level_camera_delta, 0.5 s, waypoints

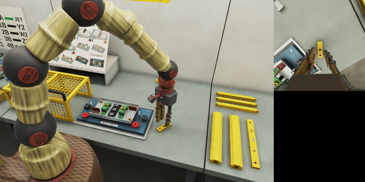R 113 728 745, 0 100 0, 61 0 -79, 34. Camera 1603, -1 60 80, 100 2 0

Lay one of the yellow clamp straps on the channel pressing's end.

R505531499500500500500
